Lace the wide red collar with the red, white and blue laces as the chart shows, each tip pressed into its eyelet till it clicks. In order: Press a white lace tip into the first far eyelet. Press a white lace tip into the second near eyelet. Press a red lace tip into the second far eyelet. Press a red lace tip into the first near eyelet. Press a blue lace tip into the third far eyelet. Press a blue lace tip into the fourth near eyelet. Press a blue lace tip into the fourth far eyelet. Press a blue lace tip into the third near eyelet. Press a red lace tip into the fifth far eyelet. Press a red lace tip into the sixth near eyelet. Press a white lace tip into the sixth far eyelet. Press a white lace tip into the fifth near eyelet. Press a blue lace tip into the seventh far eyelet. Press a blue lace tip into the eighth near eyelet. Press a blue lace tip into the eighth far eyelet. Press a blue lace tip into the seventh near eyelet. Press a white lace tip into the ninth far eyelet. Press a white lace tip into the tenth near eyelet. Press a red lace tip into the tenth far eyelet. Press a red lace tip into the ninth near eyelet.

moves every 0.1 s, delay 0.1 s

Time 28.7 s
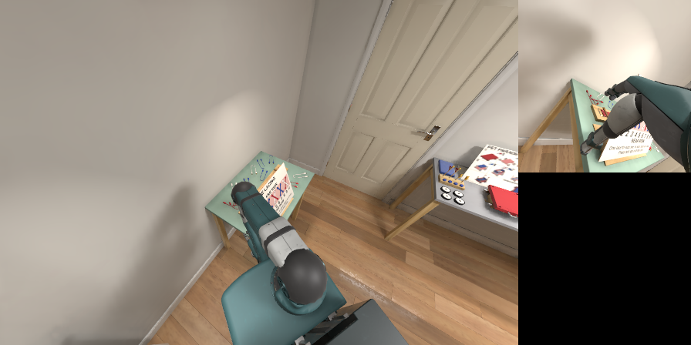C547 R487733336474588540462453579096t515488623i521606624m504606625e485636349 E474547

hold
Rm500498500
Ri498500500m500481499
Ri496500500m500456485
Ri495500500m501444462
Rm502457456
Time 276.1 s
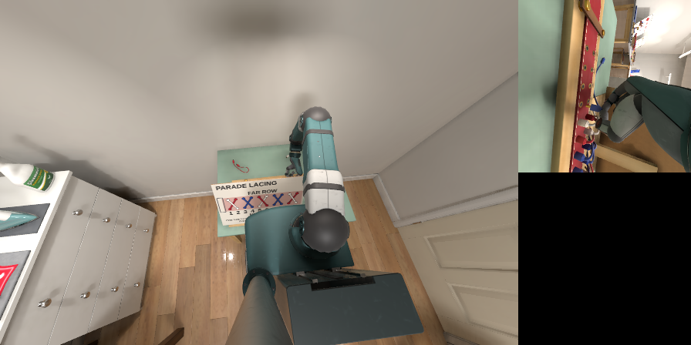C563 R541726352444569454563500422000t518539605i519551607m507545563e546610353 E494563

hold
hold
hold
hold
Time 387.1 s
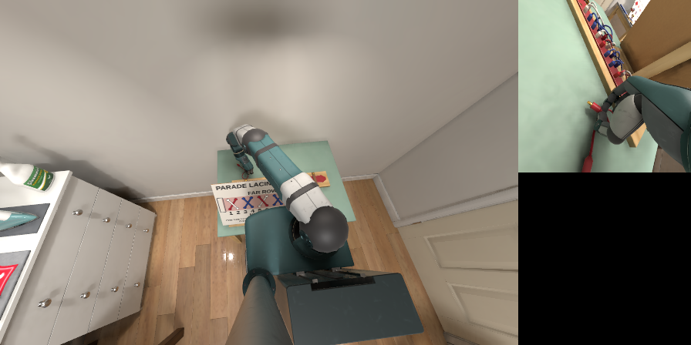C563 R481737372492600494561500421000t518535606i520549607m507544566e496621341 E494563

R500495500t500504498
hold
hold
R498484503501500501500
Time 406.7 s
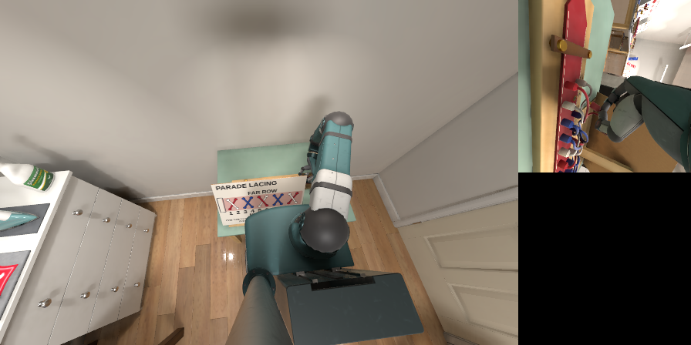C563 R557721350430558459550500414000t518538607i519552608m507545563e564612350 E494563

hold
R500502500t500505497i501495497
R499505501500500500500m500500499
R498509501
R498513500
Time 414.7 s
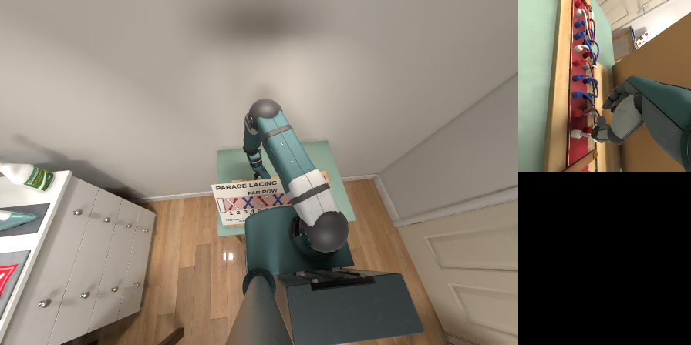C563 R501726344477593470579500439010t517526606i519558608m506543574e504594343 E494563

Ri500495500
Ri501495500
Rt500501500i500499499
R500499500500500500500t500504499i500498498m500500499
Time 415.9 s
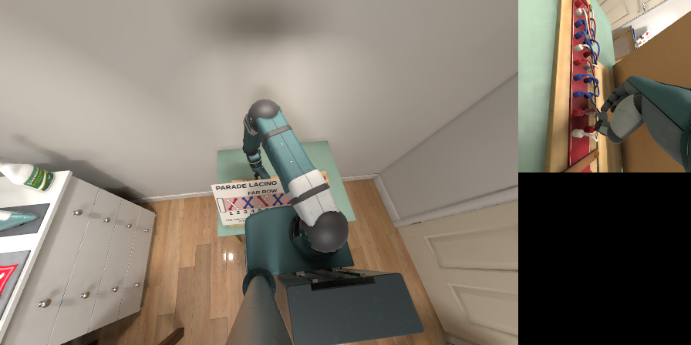C563 R501726344477593470579500439000t517537607i519551608m506543574e503594343 E494563

R500502500t500505500
R500503500t500505500
R500503500t501502498i501496498m500501499
R500504500t501504496i501494496m500500497
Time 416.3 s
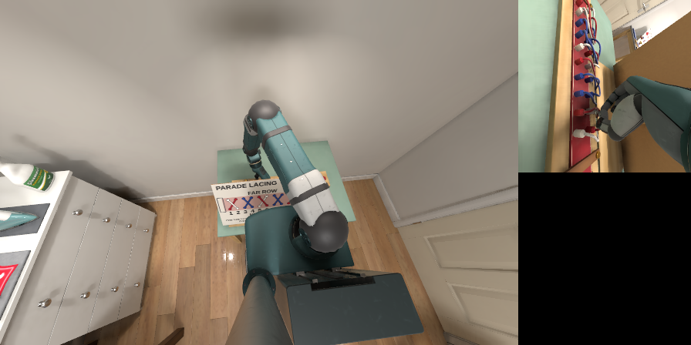C563 R501727344477593470579500439000t517541607i519552609m506543574e503595343 E494563

R500505500t502506495i502492495m500500497
R500505500t501507496m500500497
R500505500i501493496m500500497
R500504500m500500497
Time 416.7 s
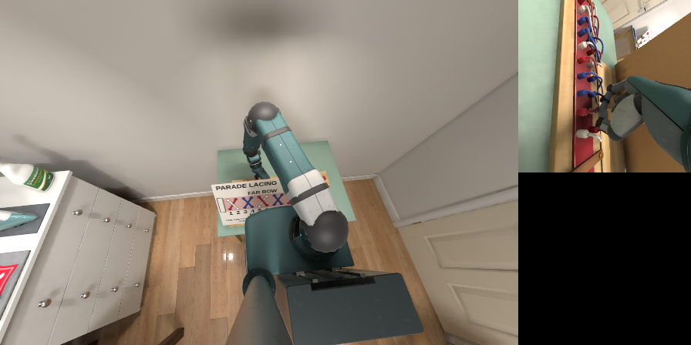C563 R501729344477593470579500439000t518541606i523549607m506543571e503597344 E494563

R500503500m500500497
R501503500m500500497
R501503500m500500497
R500503500m500500497
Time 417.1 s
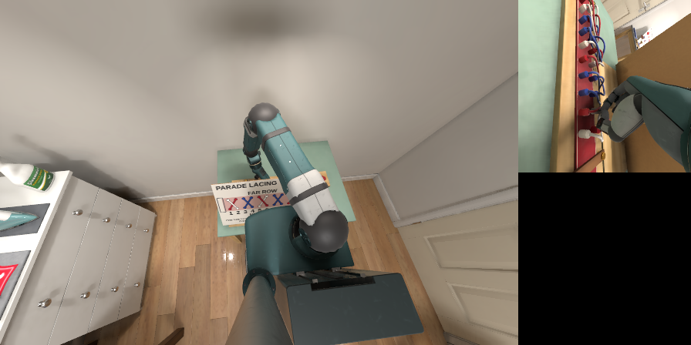C563 R501730344477593470579500439000t516540606i520550607m506543567e503598344 E494563

R500503500m500500497
R500503500m500501498
R501504500m500501498
hold
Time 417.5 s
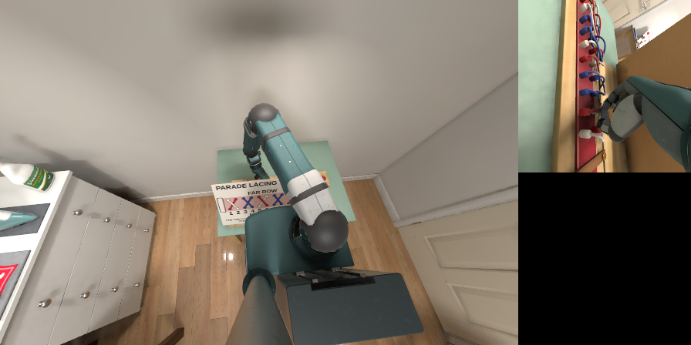C563 R501730344477593470579500439000t516540606i520550607m506544564e503598344 E494563

R500500500m500501499
hold
hold
hold
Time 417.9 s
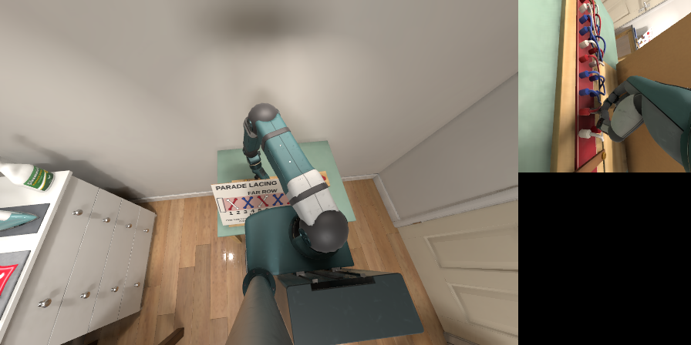C563 R501730344477593470579500439000t516540606i520550607m506545563e503598344 E494563

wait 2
R501498500
R501494500
R501489500
R500484500
R500480500
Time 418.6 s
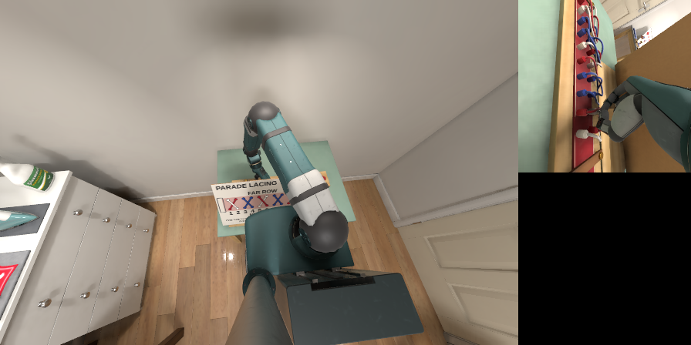C563 R501728344477593470579500439000t516540606i520550607m506545563e503596343 E494563

R500480500
R500487500
hold
hold
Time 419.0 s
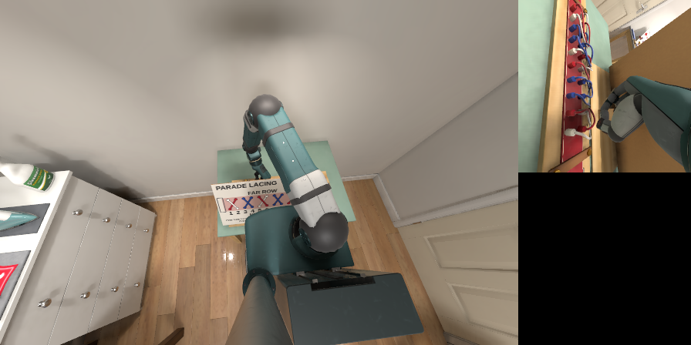C563 R501721344477593471579500439000t516540606i520550607m506545563e504589342 E494563

hold
R517491504494501503500t502505497i500497497m500500501
R534481509488502507500t501497500i499506500m500499505
R550473513483502513500t501488502i498516501m500498509
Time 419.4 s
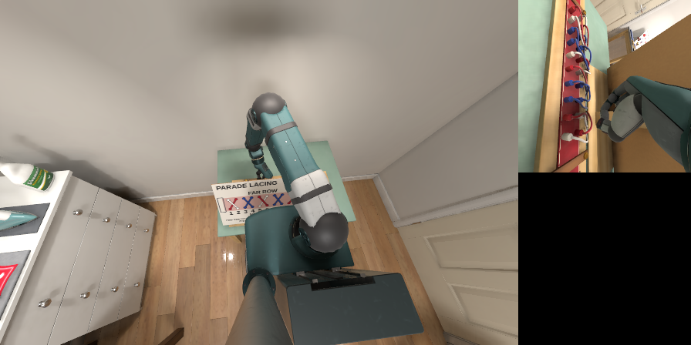C563 R506718345474590465578499438000t516540606i519550607m506545563e507589343 E494563

R555470513480503517500t500484501i498519501m500499506
R546474510484503515500t500487501
R531482507489503510500t500492501i499507500m500500504
R514492503495502505500t500497500
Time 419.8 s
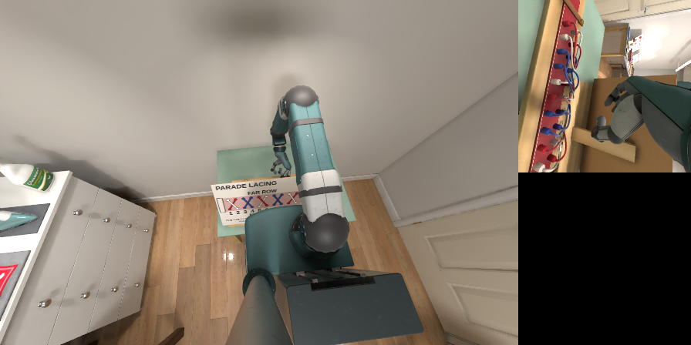C563 R525706349455572448576500435016t517526607i517569608m506544570e528588349 E494563

hold
R499500499
hold
hold
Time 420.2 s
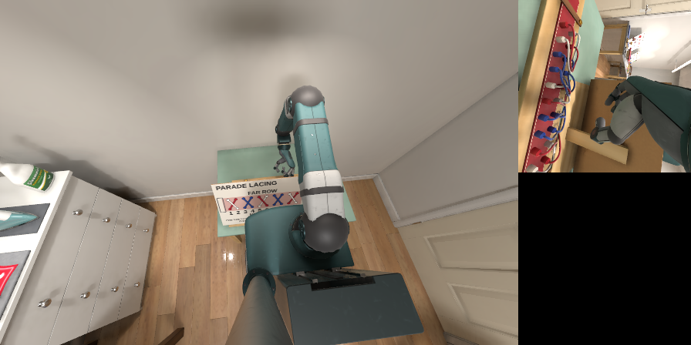C563 R527705349452570447575500434018t517524607i517570608m506543574e533588349 E494563

hold
hold
hold
hold
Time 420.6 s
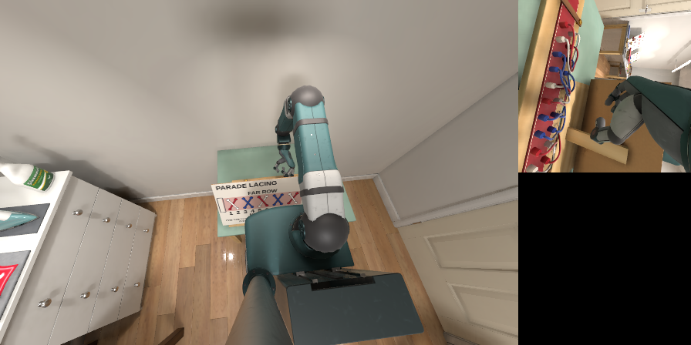C563 R527705349452570447575500434018t517524607i517570608m506543574e533588349 E494563

hold
hold
hold
hold
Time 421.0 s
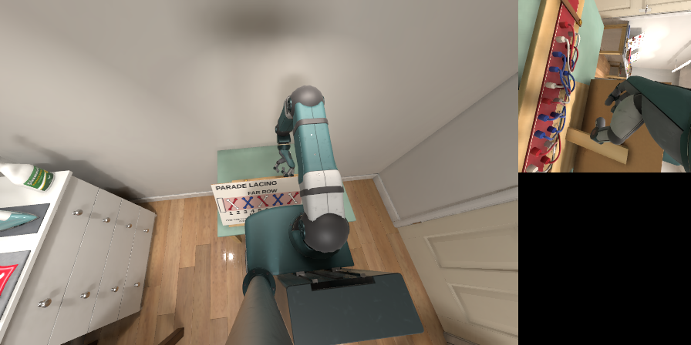C563 R527705349452570447575500434018t517524607i517570608m506543574e532588349 E494563

done
